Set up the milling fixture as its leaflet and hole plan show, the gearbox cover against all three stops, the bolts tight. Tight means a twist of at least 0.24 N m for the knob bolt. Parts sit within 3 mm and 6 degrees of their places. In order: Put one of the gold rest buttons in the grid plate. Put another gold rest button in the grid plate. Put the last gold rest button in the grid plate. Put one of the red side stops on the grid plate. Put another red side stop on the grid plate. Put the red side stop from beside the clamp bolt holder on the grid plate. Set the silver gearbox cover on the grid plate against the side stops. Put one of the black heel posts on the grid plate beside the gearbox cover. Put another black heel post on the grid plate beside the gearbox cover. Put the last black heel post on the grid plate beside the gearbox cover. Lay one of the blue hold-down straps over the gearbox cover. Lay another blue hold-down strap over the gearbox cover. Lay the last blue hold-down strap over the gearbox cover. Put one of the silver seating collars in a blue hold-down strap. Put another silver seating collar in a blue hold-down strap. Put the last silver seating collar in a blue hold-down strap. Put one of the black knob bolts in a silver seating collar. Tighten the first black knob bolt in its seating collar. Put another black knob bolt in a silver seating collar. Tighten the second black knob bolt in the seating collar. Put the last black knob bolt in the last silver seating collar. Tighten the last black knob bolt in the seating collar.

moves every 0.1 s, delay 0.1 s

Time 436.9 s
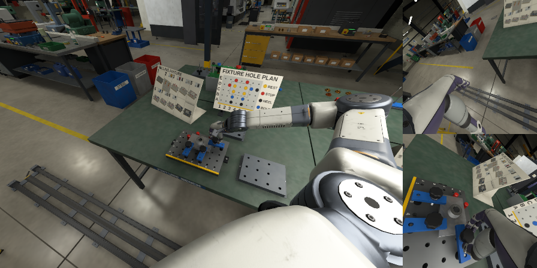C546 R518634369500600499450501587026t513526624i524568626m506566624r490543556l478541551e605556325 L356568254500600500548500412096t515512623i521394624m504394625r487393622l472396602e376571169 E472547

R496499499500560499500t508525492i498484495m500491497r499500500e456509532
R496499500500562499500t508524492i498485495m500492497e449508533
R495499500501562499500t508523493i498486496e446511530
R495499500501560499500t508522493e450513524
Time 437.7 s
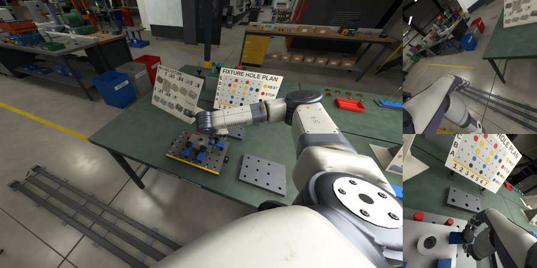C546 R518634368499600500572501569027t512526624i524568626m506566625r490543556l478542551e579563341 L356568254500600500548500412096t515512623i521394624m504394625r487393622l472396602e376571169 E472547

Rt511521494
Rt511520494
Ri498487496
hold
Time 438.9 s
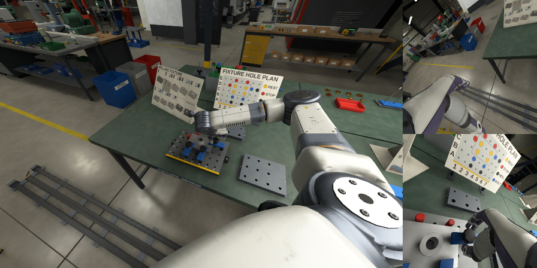C546 R517634368499600500572500569040t513519624i524575626m506574625r490542557l478542552e578563341 L356569254500600500548500412096t515512623i521394624m504394625r487393622l472396602e377571169 E472547

Rm501502500r500500504l501499503
R500500500500487500500m500499501r500500503
R500500500500466500500t501500500r500500502l501498503
R501500500500450500500r500500502
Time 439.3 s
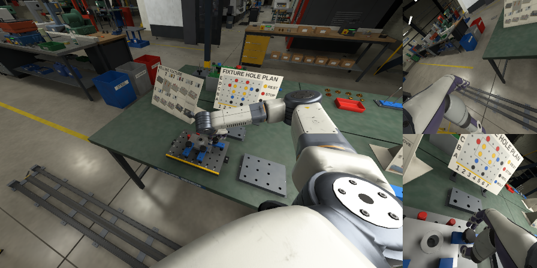C546 R517634368500600500565500576045t514517624i524577625m506577625r490541562l478540556e579563341 L356569254500600500548500412096t515512623i521394624m504394625r487393622l472396602e377571169 E472547

R501500499500443500500r500500502e546487477
R501499499500442500500r500500502l500500501
R500499500500442501500r500500502l500501501
R500499500501455501500
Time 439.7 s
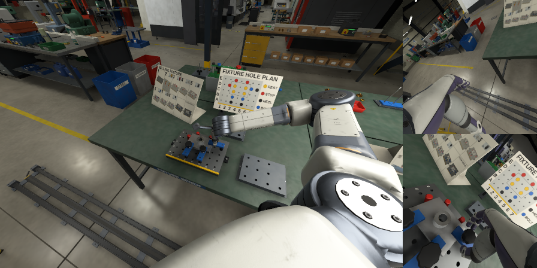C546 R517634368501600499488501599045t515517624i524577625m506576626r490540565l479539559e598558331 L356568254500600500548500412096t515512623i521394624m504394625r487393622l472396602e376571169 E472547

R501499501501476501500r500500501
hold
hold
R500500500500500500500
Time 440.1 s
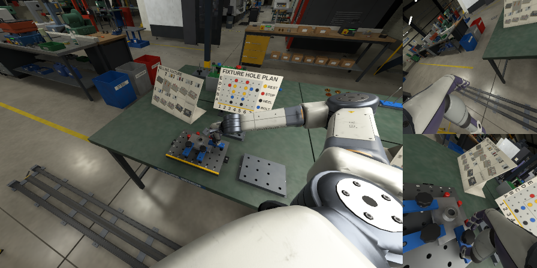C546 R517634368500600500467500595045t515517624i524577625m506576626r490540566l479539559e602558328 L356569254500600500548500412096t515512623i521394624m504394625r487393622l472396602e376571169 E472547

hold
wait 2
Rm500498500
Rt500504501i500496501m500495500
Rm500495500
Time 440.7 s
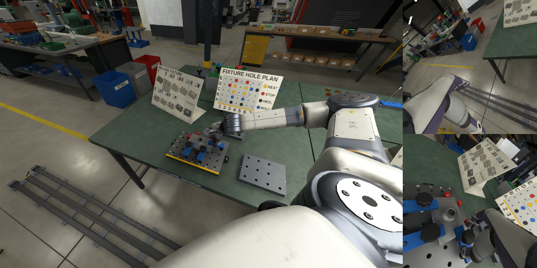C546 R517634368500600500467500595044t515517624i524577625m506575626r490540566l479539559e602558327 L356569254500600500548500412096t515512623i521394624m504394625r487393622l472396602e377571169 E472547

Rt500505500i500495500m500494500
Rt500505500i500493500m500494500
Rt500505500i500493500m500494500
Rt500504500i500494500m500499500
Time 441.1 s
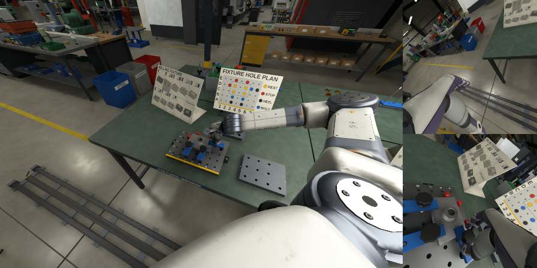C546 R517634368500600500467500595031t515522625i524568626m506569626r490540566l479539559e602558327 L356569254500600500548500412096t515512623i521394624m504394625r487393622l472396602e377571169 E472547

Rt500499499i500493499
R500501500t500503499i499497499m500497499
Rt501518496i498491498m500490497r500500498l500500499
Rt502529492i498487496m499485495r500500497l500500497
Rl501500497
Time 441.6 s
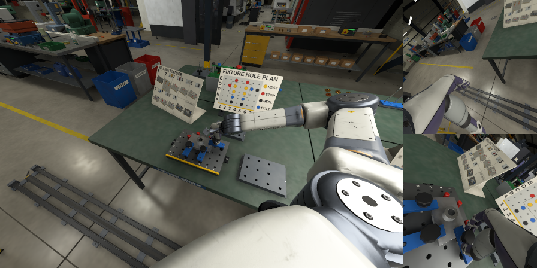C546 R517634368500600500467500595028t515524624i524565626m506567626r490540564l479539558e602558327 L356569254500600500548500412096t515512623i521394624m504394625r487393622l472396602e377571169 E472547

R500500500i498487496m500486495r500500497
R500500500500504500500r500500497l501501498
R500500500500512500500t503527491m500486494l501500498
R500500500500517500500r500500497l500500498e490499509
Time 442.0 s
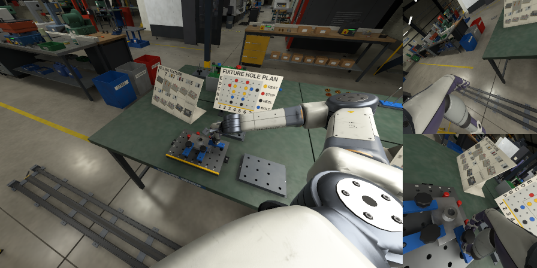C546 R517634368500600500470500595027t514524624i524565626m507567626r490540561l479540556e602558328 L356569254500600500548500412096t515512623i521394624m504394625r487393622l472396602e377571169 E472547

R500500500500520500500l500500498
R501500501500520500500t506530490i498485495m499483493r500501497l500500498
R501500500500520500500t507533488i497484494m499482492l500501498
R501500500500520500500t509537485i497482493m499480491r500501498l500501498
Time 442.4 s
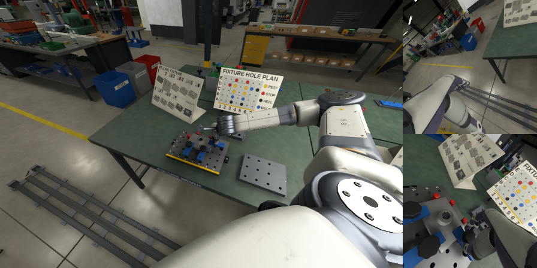C546 R517634368499600500495500600027t512525624i524564625m506568626r490541559l479540553e598558331 L356568254500600500548500412096t515512623i521394624m504394625r487393622l472396602e377571169 E472547

R501500500500520500500r500501498
R501500500499516499500l500501499
R501500500500509499500t510536485r499501499
hold
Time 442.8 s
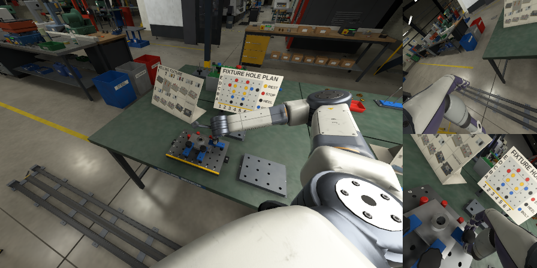C546 R517634368500600500518500598026t511525624i525564625m507568626r490542556l478541551e592560335 L356568254500600500548500412096t515512623i521394624m504394625r487393622l472396602e377571169 E472547

R501500500500501500500t512536485r499501499
hold
hold
hold
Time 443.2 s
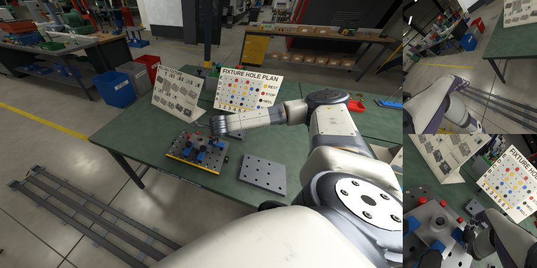C546 R517634368500600500519500598026t512525624i525564625m507568626r490543556l478541551e592560335 L356568254500600500548500412096t515512623i521394624m504394625r487393622l472396602e377571169 E472547

hold
Rt512537485
hold
hold
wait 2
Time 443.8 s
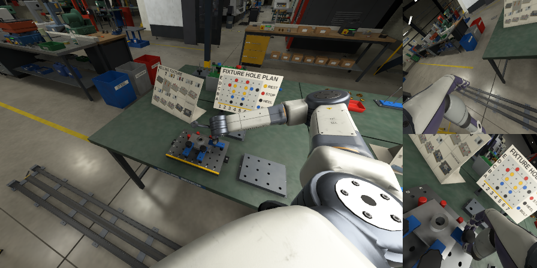C546 R517634368500600500518500598026t512525624i525564625m507568626r490543556l478541551e592560335 L356568254500600500548500412096t515512623i521394624m504394625r487393622l472396602e377571169 E472547

Rt513537485m498480491
hold
hold
hold
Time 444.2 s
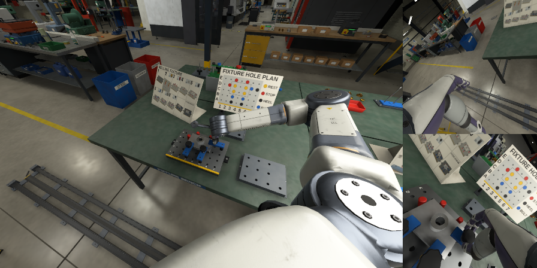C546 R517634368500600500518500598026t514525624i525565625m505567625r490543556l478541551e592560335 L356568254500600500548500412096t515512623i521394624m504394625r487393622l472396602e376571169 E472547

hold
hold
hold
hold
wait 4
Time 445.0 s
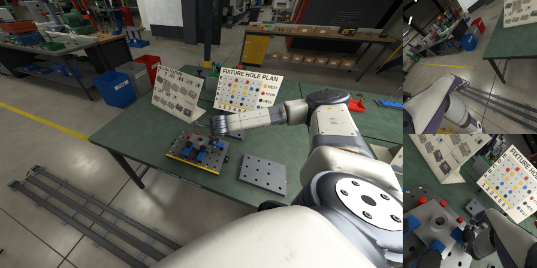C546 R517634368500600500518500598026t514525624i525565625m505567625r490543556l478541551e592560335 L356568254500600500548500412096t515512623i521394624m504394625r487393622l472396602e376571169 E472547

hold
hold
hold
Ri496481493m501482492
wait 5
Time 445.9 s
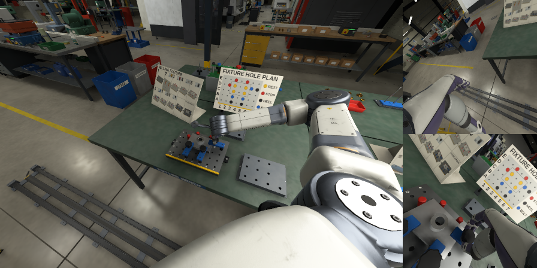C546 R517634368500600500518500598026t515525624i524565625m506567625r490543556l478541551e592560335 L356568254500600500548500412096t515512623i521394624m504394625r487393622l472396602e376571169 E472547

hold
hold
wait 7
R499500499500507500500
R499500500500513500500
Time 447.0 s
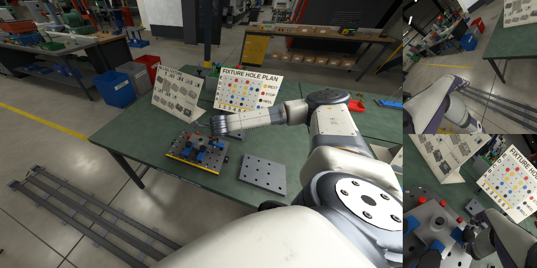C546 R517634368500600500519500598026t515525624i524565625m506567625r490543556l478541551e592560335 L356568254500600500548500412096t515512623i521394624m504394625r487393622l472396602e376571169 E472547

R499500500500518500500
R500500500500519500500e483500509
R500500499500519500500
R500500499500518500500
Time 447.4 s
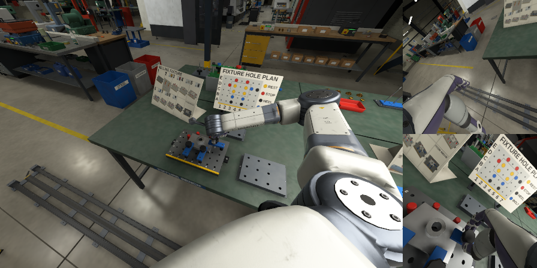C546 R517634368499600500539500592026t513525624i524565625m507568625r490543556l478541551e588561337 L356568254500600500548500412096t515512623i521394624m504394625r487393622l472396602e376571169 E472547

R500500499500513500500t514537484m499480492
hold
hold
Rt508535485m498479491
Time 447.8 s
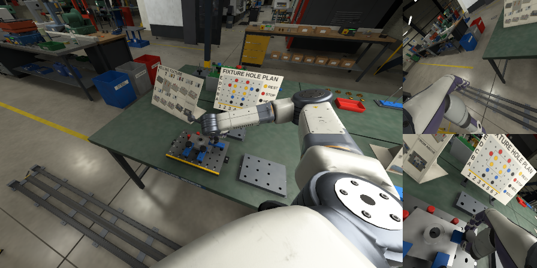C546 R517634368499600500551500586025t518526624i524564625m507568626r490543556l478541551e584561338 L356569254500600500548500412096t515512623i521394624m504394625r487393622l472396602e377571168 E472547

R501500499
Rt495525490i497482493m499478490
Rt489512495i499487495m501484493
Rt489504500i499485495m500483493
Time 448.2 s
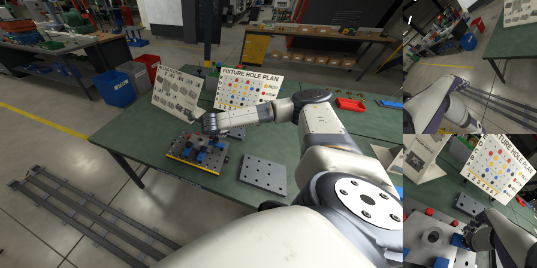C547 R518634369499600500552500586000t530555613i522558623m505562624r490543556l478541551e584561337 L356569253500600500548499412096t515512623i521394624m504394625r487393622l472396602e377571167 E472547

hold
Rt489505499i498484494m499482492
Rt489507498i497483494m500481492
Ri497483493
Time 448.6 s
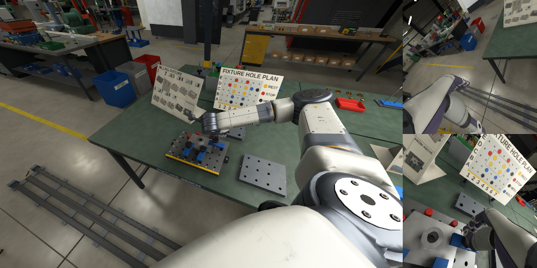C546 R518634370499600501552500585000t531556614i523557625m506561625r490543556l478541551e584561338 L356568254500600500548500412096t515512623i521394624m504394625r487393622l472396602e376571168 E472547

Rt489508497i497482493m499480491
Rt490508496
hold
hold
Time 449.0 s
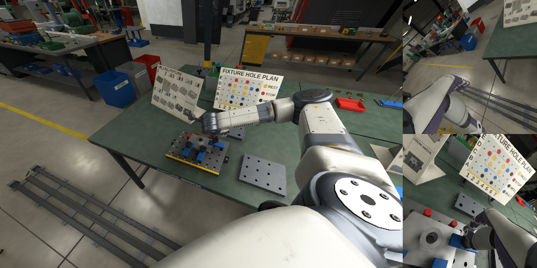C546 R518634370499600501552500585000t530557615i521557625m510560625r490543556l478541551e584561338 L356568253500600500548500412096t515512623i521394624m504394625r487393622l472396602e376571168 E472547

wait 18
Rt496506497
Rt495500500i499487494m496486493r500500501l500500501
Rt492482507i501502499m497499497r500500503
Rt488468509i502512500m498512499r500498508l500499505
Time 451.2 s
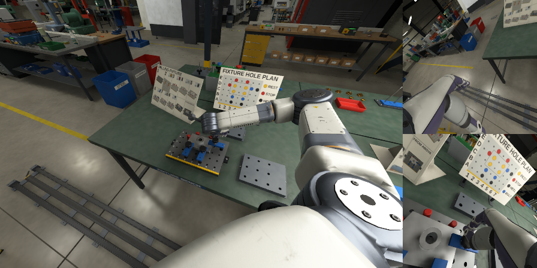C546 R518634370499600501552500585000t530556615i522558625m508561625r490542557l478541552e584561338 L356568254500600500548500412096t515512623i521394624m504394625r487393622l472396602e376571168 E472547

Rt490467510i502518501m500515500r500499506l501498507
Rt487459509i501516501m499516500
Rt485458505m499509500r500500502
Rt485476500m499502500r500500502
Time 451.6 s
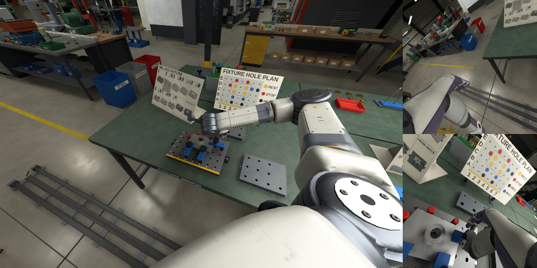C546 R517634369499600500552500586039t521522624i524575626m507577625r490541563l478539558e584561339 L356569254500600500548500412096t515512623i521394624m504394625r487393622l472396602e377571169 E472547

Rt495497500l500500501
Rt500509501r500500502
Rr500499501
Rt502506500
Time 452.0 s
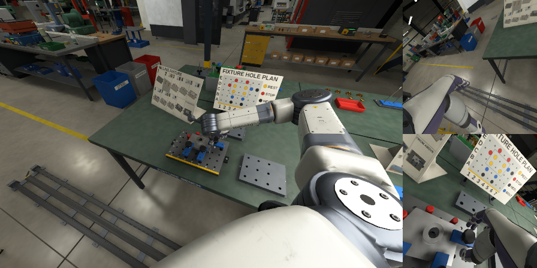C546 R517634368499600500551500586047t514515625i523577626m506577625r490541566l478539559e584561339 L356569254500600500548500412096t515512623i521394624m504394625r487393622l472396602e377571169 E472547

hold
R501500500500487500500
R500500500500470500500
R500500500500456500500
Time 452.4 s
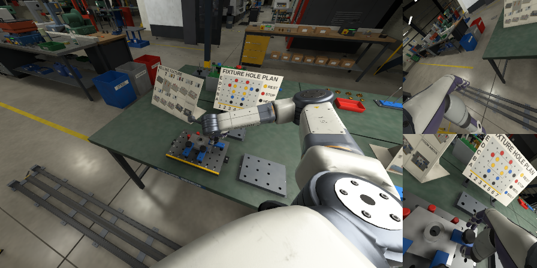C546 R517634368500600500537501593045t515517624i523577626m506577625r490540566l478539559e588561337 L356569254500600500548500412096t515512623i521394624m504394625r487393622l472396602e377571168 E472547

R500500499500452500500
R501500499500451500500e536490476
R500499500500452501500
R500499501501463501500
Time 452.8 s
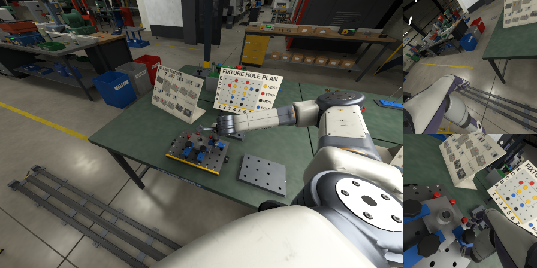C546 R517634368501600499483501599045t515517624i523577626m506577625r490540566l478539559e597559331 L356568254500600500548500412096t515512623i521394624m504394625r487393622l472396602e376571169 E472547

R500499501501481501500
hold
hold
hold
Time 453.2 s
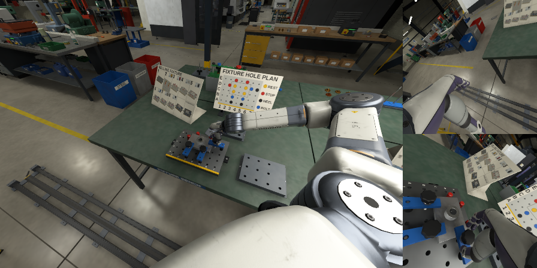C546 R517634368500600500459500591045t515517624i523577626m506577625r490540566l478539559e604557327 L356568254500600500548500412096t515512623i521394624m504394625r487393622l472396602e376571169 E472547

Rt500504500i500494500m500495500
hold
Rt500504500i500494500m500495500
Rt500504500i500494500m500495500
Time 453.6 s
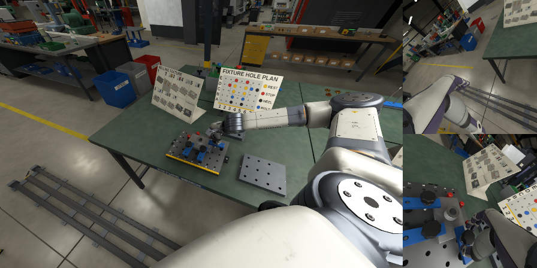C546 R517634369500600500460500591037t515520624i523571626m506572625r490540566l478539559e604557326 L356568254500600500548500412096t515512623i521394624m504394625r487393622l472396602e376571169 E472547

Rt500504500i500494500m500495500
Rt500499500i500494500m500495500
Ri500494500m500495500
Rt501510498i500495498m500496498
Rt502525494i499489496m500491496r500500498l501500498
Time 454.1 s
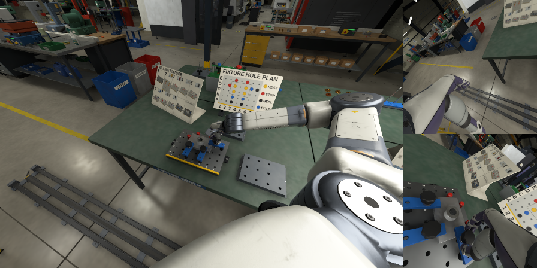C546 R517634369500600500460500591031t515520624i524566626m506567626r490540566l478539559e604557326 L356568254500600500548500412096t515512623i521394624m504394625r487393622l472396602e377571169 E472547

Rt504537487i498484493m499485493r500500497
R500500499t504537486i497482493m499484493l501501497
Ri497481493m499483493r500500497
R500500500500502500500r500500497l501500498
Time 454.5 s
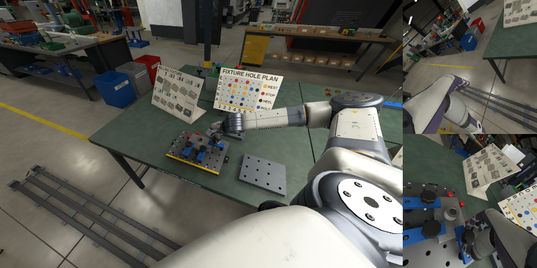C546 R517634368500600500460500591026t514524624i524564625m506566625r490540563l479540557e604557327 L356568254500600500548500412096t515512623i521394624m504394625r487393622l472396602e376571169 E472547

R500500500500508500500l500500498
R500500500500515500500r500500497l500500498
R500500500500519500500
R500500500500520500500m499482492r500501497l500501498
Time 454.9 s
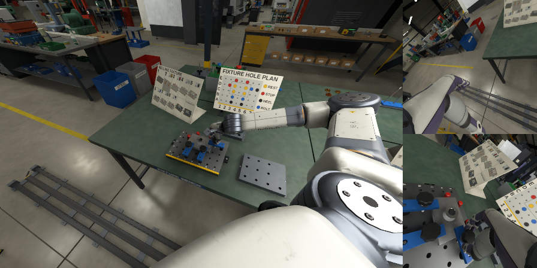C546 R517634368500600500471500596026t512524624i525564625m506567625r490540560l479540554e601558328 L356568254500600500548500412096t515512623i521394624m504394625r487393622l472396602e377571169 E472547

R501500501500520500500t508535487m499481492l500501498e485501511
R501500501500520500500
R502500501499521499500t513535487i496484494r500501498l500501498
R502500500499519499500
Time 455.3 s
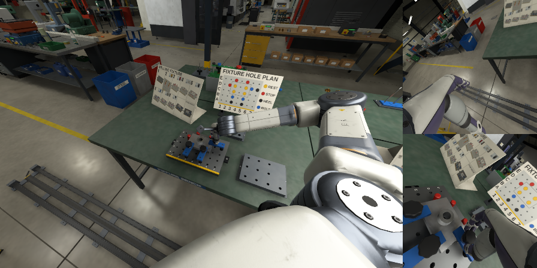C546 R517634368499600500493500600025t507525623i525562625m507568625r490541558l478541552e598558331 L356569254500600500548500412096t515512623i521394624m504394625r487393622l472396602e377571169 E472547

R502500500500512499500t517535486m499480491r500501499
R502500500500506500500
R503500499500502500500t518536486r500502500
hold
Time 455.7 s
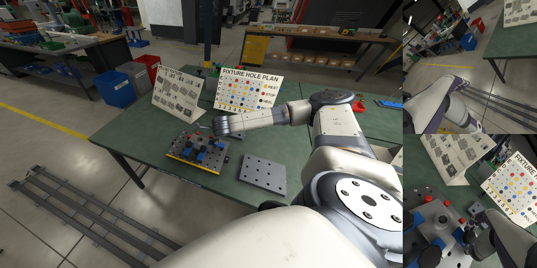C546 R517634368499600500509500600025t507525623i525562625m507568625r490542556l478542551e594559333 L356569254500600500548500412096t515512623i521394624m504394625r487393622l472396602e377571169 E472547

Rt519535486i496484494m498479491
hold
hold
R502500500
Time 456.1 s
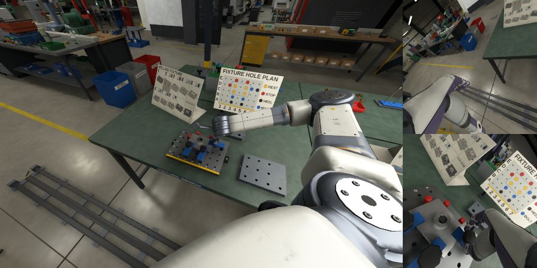C546 R517634368500600500509500600025t510525624i525562625m506568625r490543556l478542551e594559333 L356569254500600500548500412096t515512623i521394624m504394625r487393622l472396602e377571169 E472547

R502500500
Rt516536486i495483493
hold
hold
Rt517536485
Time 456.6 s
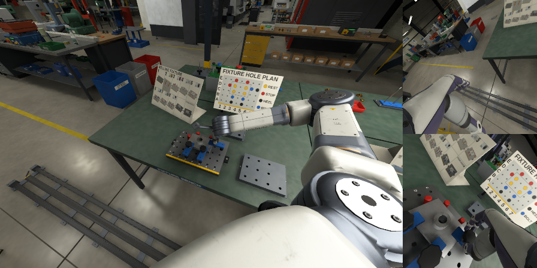C546 R517634368500600500509500600025t512525624i524562625m505568625r490543556l478542551e594559333 L356569254500600500548500412096t515512623i521394624m504394625r487393622l472396602e377571169 E472547

hold
Rt509533486
Rt489517493i498487495m501484493
Rt489501501
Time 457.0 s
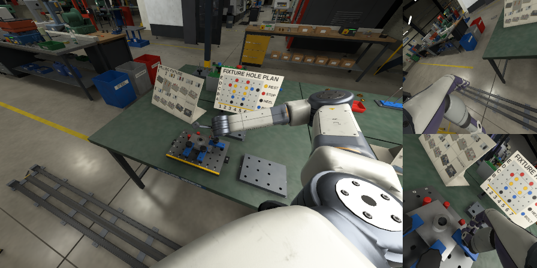C547 R517634369500600500510500599000t531554613i522557623m505562624r490543556l478542551e594559332 L356569253500600500548499412096t515512623i521394624m504394625r487393622l472396602e377571167 E472547

Rt489505500i499485495m500484494
hold
Rt490506498i498483494m498482493
Rt489508497i497482493m499481492
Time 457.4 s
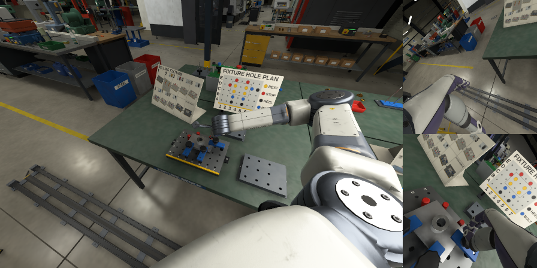C546 R517634370499600501511499599000t531555614i523557624m507561625r490543556l478542551e594559333 L356569254500600500548500412096t515512623i521394624m504394625r487393622l472396602e377571168 E472547

Rt489509496m499481491
Ri497482493m499481491
Rt489511495i496481492m498480490
Rm501481491
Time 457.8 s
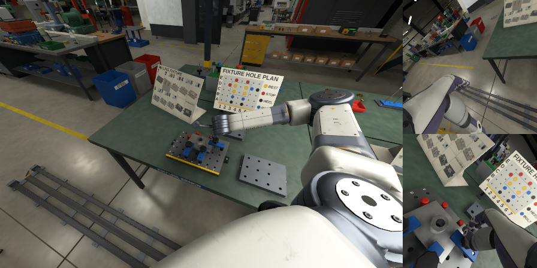C546 R517634370499600501511499599000t532554615i524556625m504559625r490543556l478542551e594559333 L356569254500600500548500412096t515512623i521394624m504394625r487393622l472396602e377571168 E472547

Ri494482492m505483492
Rt486513494
hold
Ri495480491
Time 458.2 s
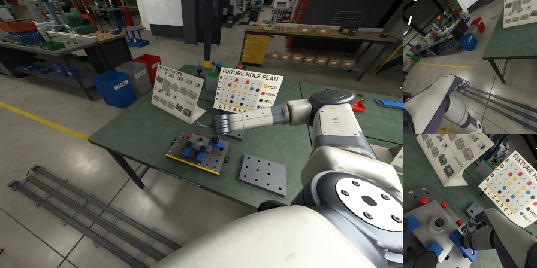C546 R517634370499600501511499599000t532555616i525556625m500557625r490543556l478542551e594559333 L356568254500600500548500412096t515512623i521394624m504394625r487393622l472396602e377571168 E472547

hold
Ri497479491
Rt492508495
hold
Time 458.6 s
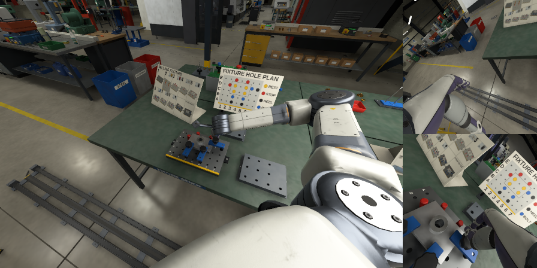C547 R517634370500600501511499599000t527557615i518557626m500556625r490543556l478542551e594559332 L356569253500600500548500412096t515512623i521394624m504394625r487393622l472396602e377571168 E472547

Rt490510495i497478491m505484492
hold
hold
Ri497477490
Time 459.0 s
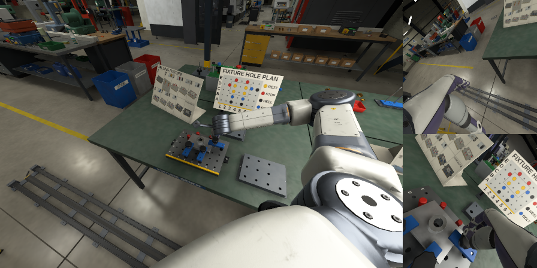C546 R518634370500600501511499599000t531557615i522557626m501554625r490543556l478542551e594559333 L356568254500600500548500412096t515512623i521394624m504394625r487393622l472396602e377571168 E472547

hold
Ri497477490
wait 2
Rt489511494
hold
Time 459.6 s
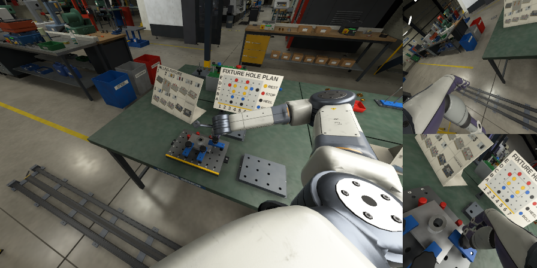C546 R518634370500600501511499599000t532556616i524556626m501554625r490543556l478542551e594559333 L356568254500600500548500412096t515512623i521394624m504394625r487393622l472396602e376571168 E472547

R497502490498501500500m504485491
R497502490498507500500
R497502490498512500500m503484491
R495502490499510500500
hold
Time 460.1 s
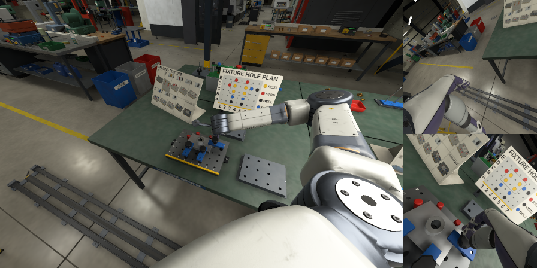C546 R518634370500600501520499598000t533556616i525556626m506555625r490543556l478542551e592559334 L356568254500600500548500412096t515512623i521394624m504394625r487393622l472396602e376571168 E472547

hold
R495502490
hold
hold
hold
